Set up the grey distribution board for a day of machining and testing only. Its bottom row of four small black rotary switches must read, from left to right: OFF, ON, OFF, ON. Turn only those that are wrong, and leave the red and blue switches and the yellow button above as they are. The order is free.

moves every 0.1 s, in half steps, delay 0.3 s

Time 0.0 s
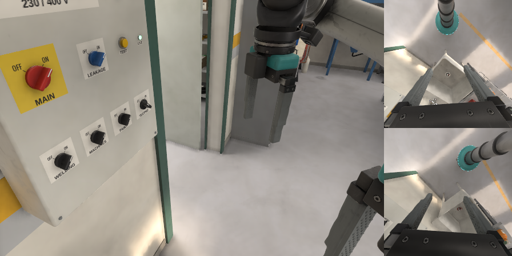C532 R533559347500600500533500406080e573511400 L535555268500600500533500406080e569501210

hold
R493502504497506499500
R480506509493518499500
R461512516487532500500
R445518525482546500500
R437522531480556504500
R435526539480558509500
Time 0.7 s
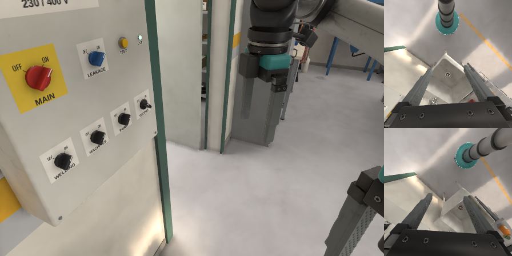C532 R531560348500600497527497404080e574511400 L535555268500600500533500406080e569501210

R436528545478556514500
R438528549478556518500
R437528552480556522500
R438528553481554524500
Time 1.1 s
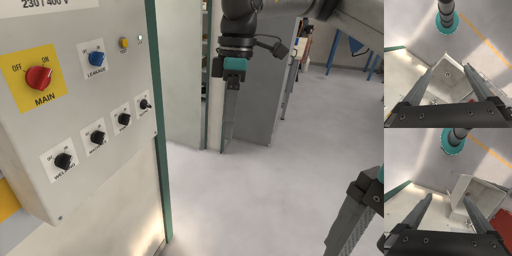C532 R516565356492598482484481403080e579508401 L535555268500600500533500406080e569501210

R441528556480552526500
R447526558477552530493
R449528558477552530500
R450528560476550531492
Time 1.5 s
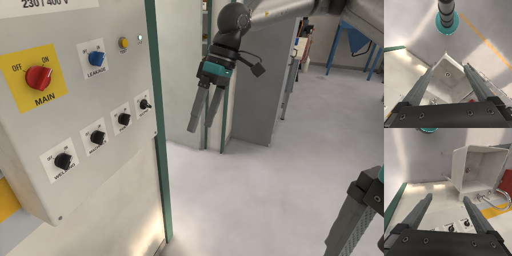C532 R504571366471592475455464418080e585505401 L535555268500600500533500406080e569501210

R452526559477546533500
R457522559477544533492
R460520557475544534500
R465520554473542535491
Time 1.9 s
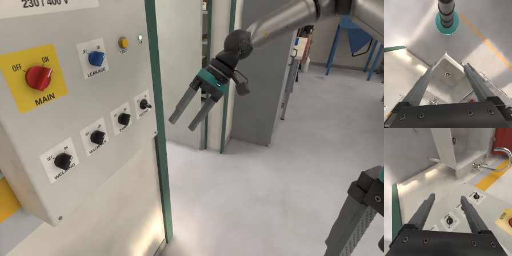C532 R492578381439576478439437452066e589505402 L535555268500600500533500406080e569501210

R468518555473540535500
R469516562471542536493
R471516565470542536500
R470512563468542537495
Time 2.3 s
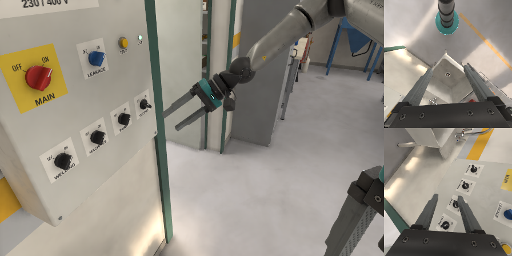C532 R483582393417554489447416486049e586505402 L535555268500600500533500406080e569501210

R470510559465542537500
R471508556463540538500
R474508557462538538500
R475508556461536537500
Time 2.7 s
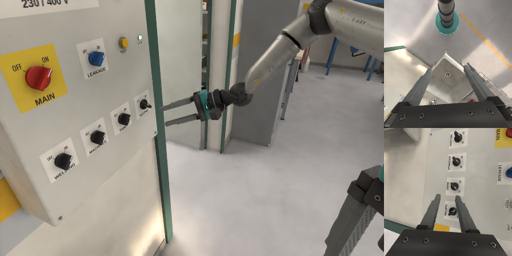C532 R477586407405529507473406521037e579515402 L535555268500600500533500406080e569501210

R474506554460536535500
R470506554457536534503
R465504550466526525500
R461502546482514514496
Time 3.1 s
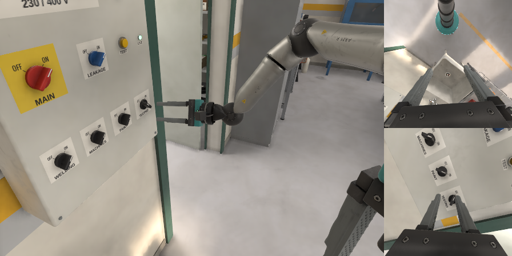C532 R471587419405507529509414551037e571528401 L535555268500600500533500406080e569501209

R466500534494506506500
R475502518
R488500507499500498505
hold
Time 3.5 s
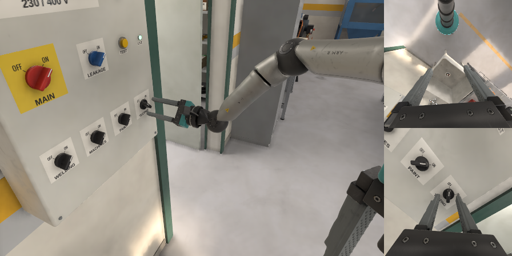C532 R465588429410500543530429563040e564538396 L535555268500600500533500406080e569501210

hold
hold
R498500501
hold
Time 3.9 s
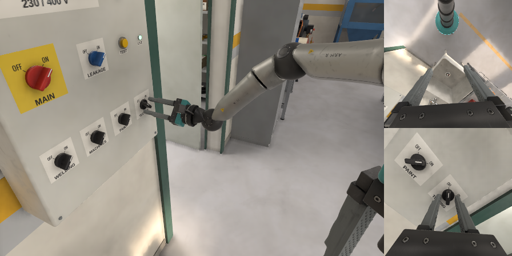C532 R462588432410500544531429564035e562541395 L535555268500600500533500406080e569501210

hold
R500500500500500500484
R496500502
R495500503500500500465
R494500501
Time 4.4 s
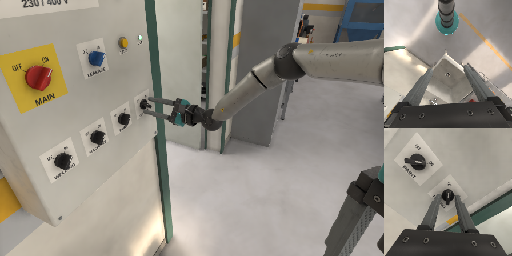C532 R461588432410500544531429564035e562541395 L535555268500600500533500406080e569501210

hold
R500500500
R500500500495500503500
R500500500465500519500
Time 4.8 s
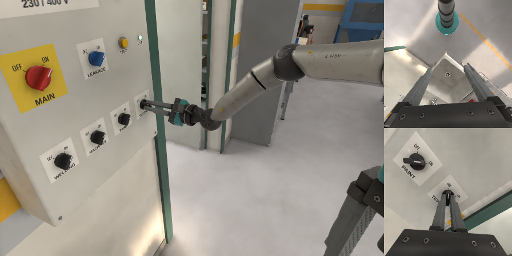C532 R460588432410500544531429564010e562541394 L535555268500600500533500406080e569501210

R500500500430500535500
R498500501410500543500
R498500501403500547500
R498500501401500548500
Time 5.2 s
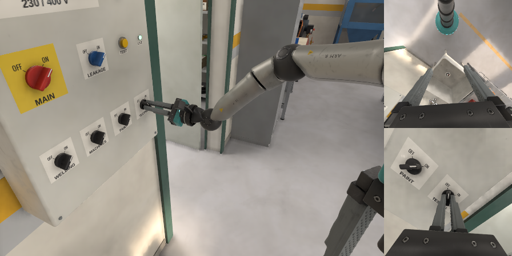C532 R460588432410500544537446576010e562541394 L535555268500600500533500406080e569501210

R498500501403500547500
R498500501406500545500
R498500501415500540500
R498500501448500525500
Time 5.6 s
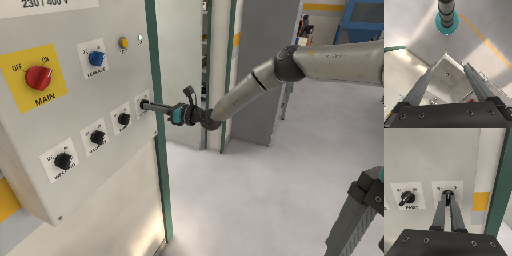C532 R460588432410500544543513589010e562542394 L535555268500600500533500406080e569501210

R498500501482500509500
hold
hold
R500500500500500500521
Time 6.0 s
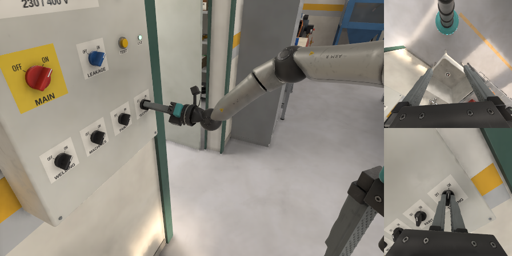C532 R460588432410500543531570564010e563542394 L535555268500600500533500406080e569501210

R504500500
R523500488
R539500470
R520500440
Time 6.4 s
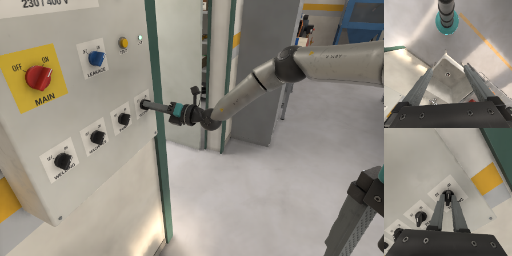C532 R460588432410500543531571564016e563542395 L535555268500600500533500406080e569501210

R488500409
R460502394
R448502401
R439502440
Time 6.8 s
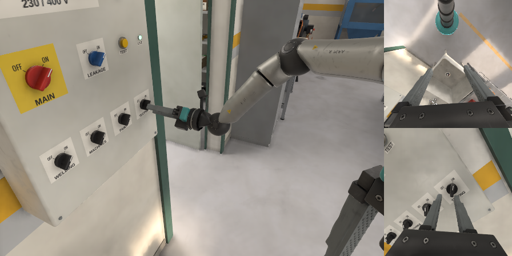C532 R466588425410500543531571564031e565538397 L536555268500600500533500406080e569501210

R437500484
R453500505
R477500508e484504486
R492500506
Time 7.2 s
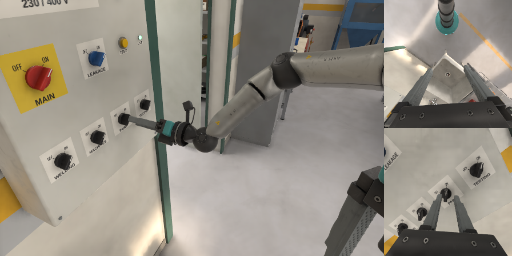C532 R455589406410500544531571564031e560545392 L535555268500600500533500406080e569501210

hold
hold
hold
R500500500500500500488
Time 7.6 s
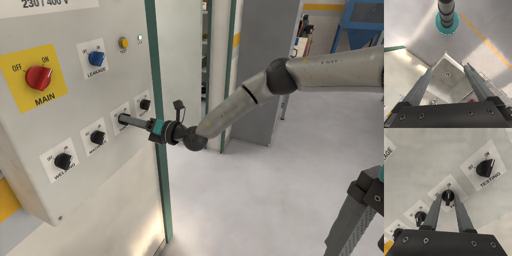C532 R448588407410500544531571564031e556548388 L535555268500600500533500406080e569501209

R502498499
R503498501
hold
hold
R500500500500500500481
